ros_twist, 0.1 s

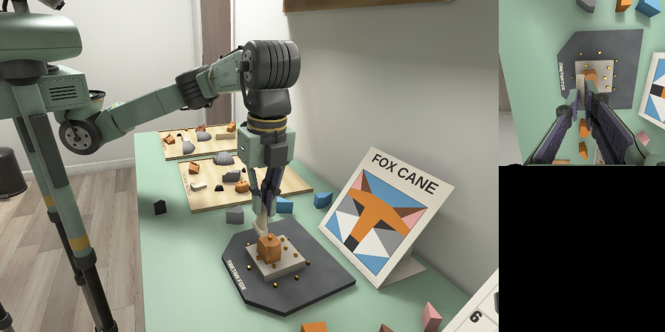R 337 -586 1015, 0 1 -100, 93 -37 0, 8. Base. Camera 11 -869 1311, 64 62 -45, 71 -71 2

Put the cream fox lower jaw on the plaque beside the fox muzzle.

twist: {linear: {x: -0.004, y: -0.011, z: -0.071}, angular: {x: 0.00, y: 0.00, z: 0.00}}
gripper: {position: 0.000}
cmd_vel: {linear: {x: 0.000, y: 0.000}, angular: {z: 0.00}}
